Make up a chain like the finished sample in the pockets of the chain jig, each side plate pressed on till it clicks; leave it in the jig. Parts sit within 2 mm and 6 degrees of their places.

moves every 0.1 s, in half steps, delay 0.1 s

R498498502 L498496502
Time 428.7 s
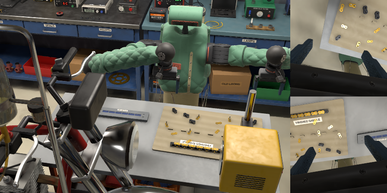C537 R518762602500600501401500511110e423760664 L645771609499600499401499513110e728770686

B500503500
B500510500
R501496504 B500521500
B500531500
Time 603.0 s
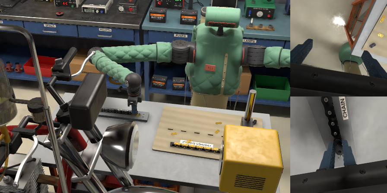C537 R479829643501600500518499598017e417797750 L700770602499600499401499513110e783771678

R500504502
R502504502
R502502502
R502502502
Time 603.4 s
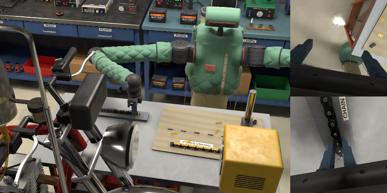C537 R479831643501600501518499598017e417798751 L700770602499600499401499513110e783771678

R502504502
hold
R500500502
R500500502e503494491
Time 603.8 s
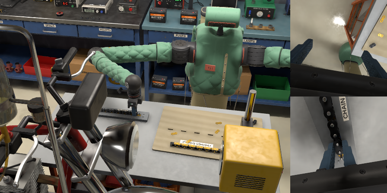C537 R479832643501600501518499598017e416798751 L700770602499600499401499513110e783771678

R502500502
hold
hold
R500498502
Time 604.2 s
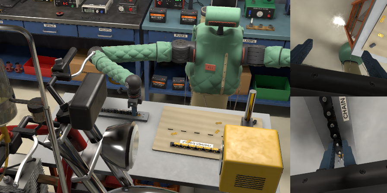C537 R479832643501600500518500598017e416797751 L700770602499600499401499513110e783770679

hold
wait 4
R502498502500500500515
R502498502500500500511
hold
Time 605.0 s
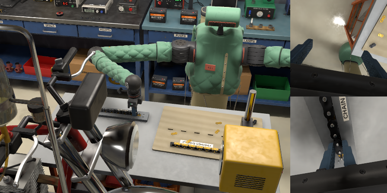C537 R479832643501600500518499598017e416797751 L700770602499600499401499513110e783770679

hold
R500496502
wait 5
R500476502
R506458501498498502500
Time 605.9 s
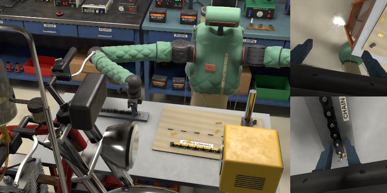C537 R479832643501600500518499598028e416797751 L700770602499600499401499513110e783770679

R536452498498492502500
R570460494500484500500
R592472490500482500500
R600488490500482500500
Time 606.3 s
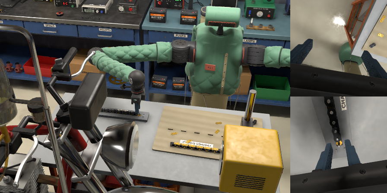C537 R486824642500600500513500599028e417796745 L700770602499600499401499513110e783770679

R600496492500482500500e519492415
R600498492500482500500
R600498492500484500500
R602500492500484500500
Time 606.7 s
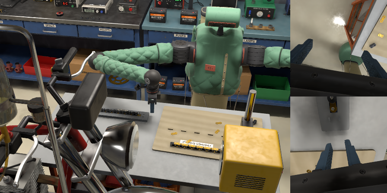C537 R504823640500600500501500600028e421794729 L700771602499600499401499513110e783771678

R604498490500484500500
R603498488500484498500e541492401
R600498488500484498500
R600498490500482498500
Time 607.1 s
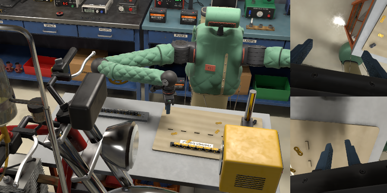C537 R528823638500600500488500599028e428793710 L700771602499600499401499513110e783771679

R602498492500482500500
R600498492500482500500
R598498491500484500500
R602498490500484498500e567494409
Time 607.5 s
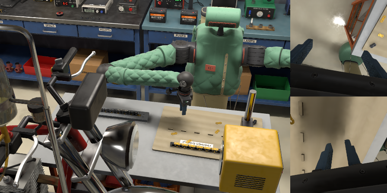C537 R549823635499600500476500597028e438792690 L700771602499600499401499513110e783771679

R600496490500484498500
R598496493500482498500
R598498493500482500500
R594498491500484500500
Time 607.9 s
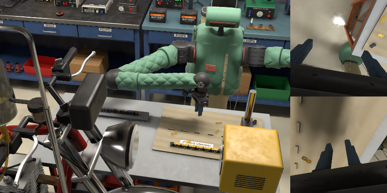C537 R571823633500600500464500593028e453790672 L700771602499600499401499513110e783770679

R596496491500484500500e582496426
R598496491500482498500e583494432
R600496490500482498500
R600498492500484498500
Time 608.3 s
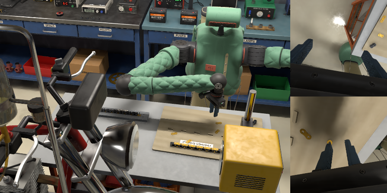C537 R591823631499600501453499588028e470788657 L700771602499600499401499513110e783770679

R600496490498484498500
R598496491498484500500
R598498491500484500500
R598498491500482498500
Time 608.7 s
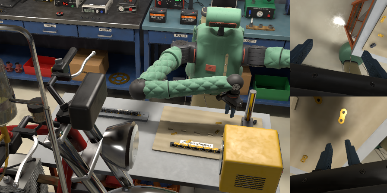C537 R610823629500600500444500583028e489787645 L700771602499600499401499513110e783770678

R598500491500482498500
R594500491498484498500
R584512493498486500500e584504471
R570524494500486500500e571512477
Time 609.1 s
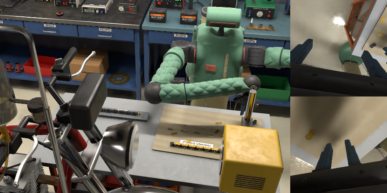C537 R633823626500600501433499574028e509787637 L700771602499600499401499513110e783770678

R550526497500490498500
R532522498500494498500
R516510499
hold
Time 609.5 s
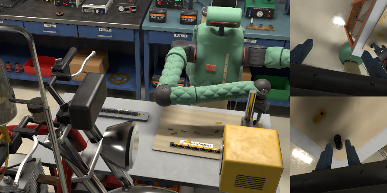C537 R645828625500600501428499569028e520789634 L700771602499600499401499513110e783770678

hold
hold
hold
R498498502
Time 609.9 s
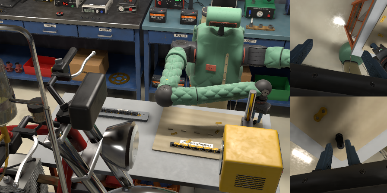C537 R645829625500600501428499569028e521789633 L700771602499600499401499513110e783770678

R496498503
R494498503
hold
hold
hold
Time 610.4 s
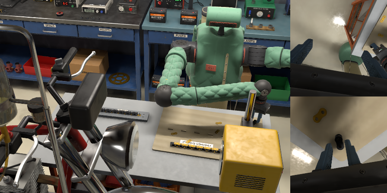C537 R645829625500600501428499569028e520789634 L700771602499600499401499513110e783770678

R499500504
R499504504
R497510505500502500500
R497512507500504500500
R499512504
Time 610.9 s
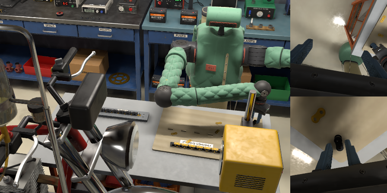C537 R645831625500600501428499569028e520790633 L700771602499600499401499513110e783770678

R499510504
R498508502
R498504502
hold
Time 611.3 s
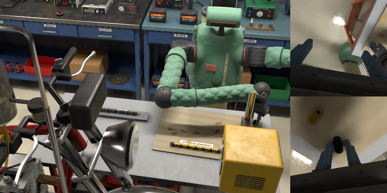C537 R645834626500600501429499570028e520792633 L700771602499600499401499513110e783770678

R498498502
hold
hold
R498498502498500500472
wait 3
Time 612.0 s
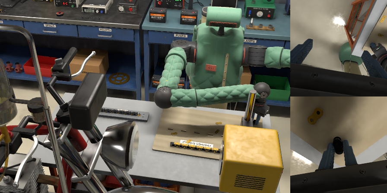C537 R645834626499600500429500570017e520792633 L700771602499600499401499513110e783770678

hold
hold
R498476502
R494454503502502498500
R474432505500506498500
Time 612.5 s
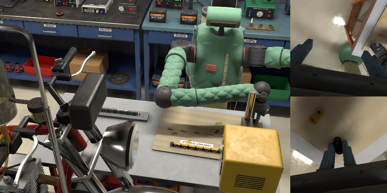C537 R645832626500600500429500570017e520791633 L700771602499600499401499513110e783770678

R448426507500512500500
R421446510500516500500
R404476511502518500500
R397494512500518500500
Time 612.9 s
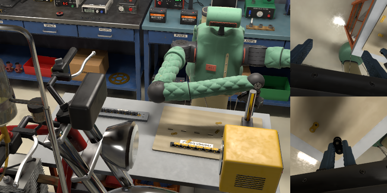C537 R633820627500600500436500577017e511785636 L700770602499600499401499513110e783770678

R397496512500518502500
R399496514500518502500
R399498514500518500500
R399498514500518500500e411506550
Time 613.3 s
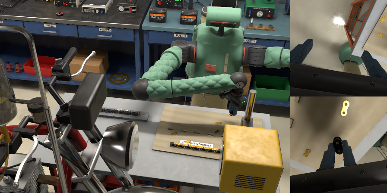C537 R611820629500600500446500584017e491786644 L700771602499600499401499513110e783770679

R397498514502518500500
R397498514502518500500
R399498514500518502500
R397498512500518502500
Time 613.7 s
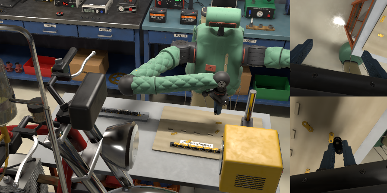C537 R590820631501600500458500591017e471787656 L700770602499600499401499513110e783770679

R397498514500518500500
R395498513500518500500e422508575
R397496512500518500500
R398496510500518502500
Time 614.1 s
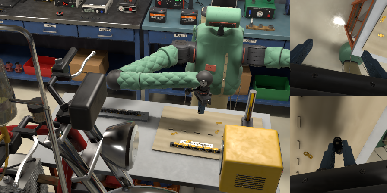C537 R569820633501600500470500595017e453789672 L700770602499600499401499513110e783770679

R399498512500516502500
R397496512500518500500
R397496514500518500500e440508588
R397498514500518500500e448506586
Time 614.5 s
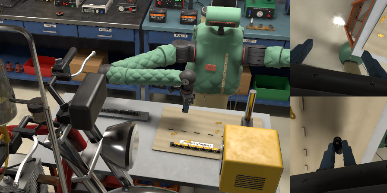C537 R548820635501600500483500598017e439791690 L700771602499600499401499513110e783770679

R397498512500518500500e452510586
R397498512500518500500e458510585
R395500513500518502500e462508584
R395498515500518502500
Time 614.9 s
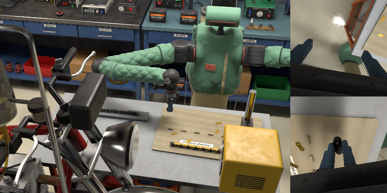C537 R526820638501600500495500600017e428792709 L700771602499600499401499513110e783770679

R397496514500518500500
R397498514500518500500
R401500514500516500500
R411510512500516502500
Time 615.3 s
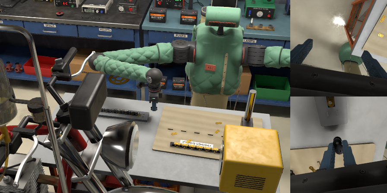C537 R507820640501600500507500600017e421794728 L700770602499600499401499513110e783770679

R423522510500514502500
R446524506500510502500
R466516504498506500500
R484508503
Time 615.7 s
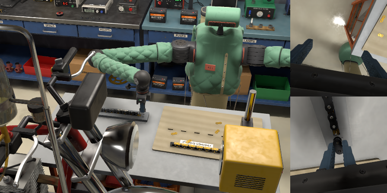C537 R490825641500600501517499599017e418796741 L700770602499600499401499513110e783770679

hold
hold
R500496502
hold
hold
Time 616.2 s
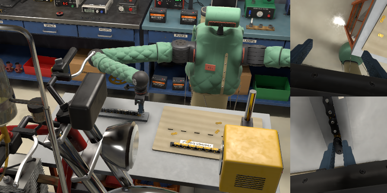C537 R489825642500600500518500598017e418796743 L700770602499600499401499513110e783770679

hold
hold
hold
R504496499
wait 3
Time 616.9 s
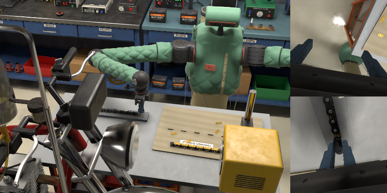C537 R489825641500600500518500598017e418796742 L700770602499600499401499513110e783770679

R501500504
R500502502
R500504502
R500504502
hold
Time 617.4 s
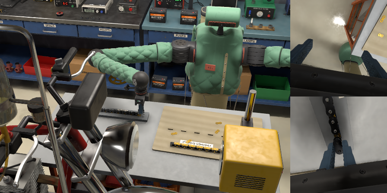C537 R489826641500600500518500598017e418797743 L700770602499600499401499513110e783770679

hold
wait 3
R502498500
hold
R500500502
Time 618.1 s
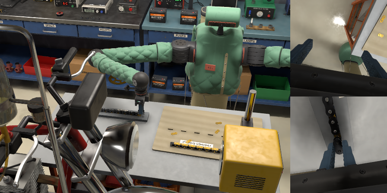C537 R489827641500600500518500598017e418797743 L700770602499600499401499513110e783770679

Re501494496
R500500502
R500500502
R500504502
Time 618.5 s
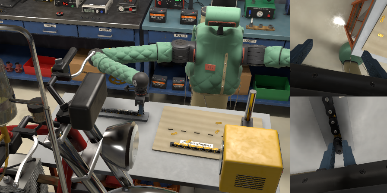C537 R489827641500600500518500598017e418796743 L700770602499600499401499513110e783770679

R500504502
R500504502
R500504502
R501504504
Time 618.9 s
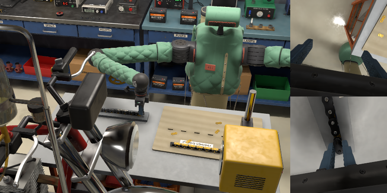C537 R489829641500600500518500598017e418796743 L700770602499600499401499513110e783770679

R501504504
R500504502
R500504502
R500502502
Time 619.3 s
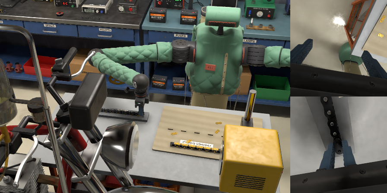C537 R489830641500600500518500598017e417797744 L700770602499600499401499513110e783770679

R500502502
R502502500
R502502500
R500502502
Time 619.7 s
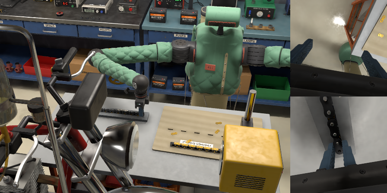C537 R489831641500600500518500598017e417797744 L700770602499600499401499513110e783770679

hold
hold
R500498502
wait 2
R502498502500500500514
R502498502500500500509
hold
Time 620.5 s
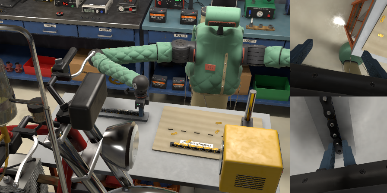C537 R489832641500600500518500598017e417797744 L700770602499600499401499513110e783770679

hold
R500496502
hold
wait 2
R500478502500500500503
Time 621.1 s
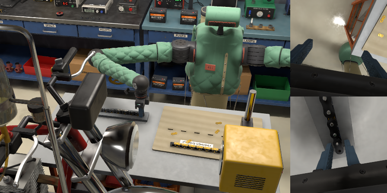C537 R489832641500600500518500598026e417797744 L700770602499600499401499513110e783770679

R506458499
R527450481500496500500
R550458461500490500500
R567474445500484500496
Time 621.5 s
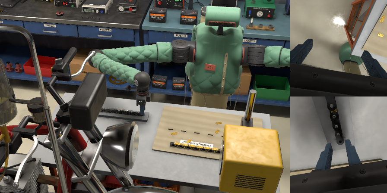C537 R491826640501600500517500599029e418796740 L700770602499600499401499513110e783770679

R573490440500478500500e530496393
R575496440500476500500e534492394
R575498442500476500500
R575498442500476500500
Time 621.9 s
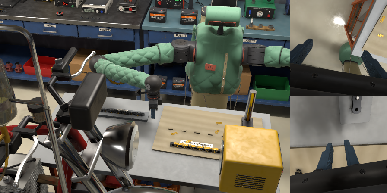C537 R506823628501600501503499600025e423794720 L700770602499600499401499513110e783770679

R575496440498476500500
R577498440498476500500
R573502444500478500500
R565520452500482500500
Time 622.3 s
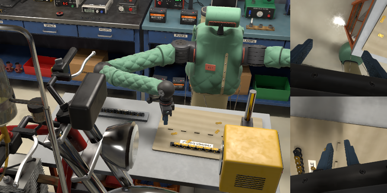C537 R521823615500600501485499599025e432794701 L700771602499600499401499513110e783770679

R546538463498490500500e531514448
R528540477e522514466 Le494502491
R518530485498498498500
R507516495
